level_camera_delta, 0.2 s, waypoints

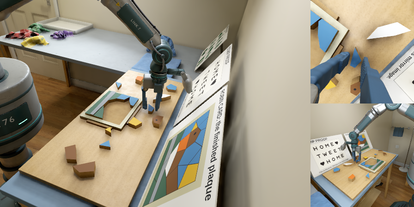R 46 511 695, 0 100 0, 100 0 2, 34. Camera 554, 5 58 81, 100 -9 0

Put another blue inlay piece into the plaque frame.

R500506501
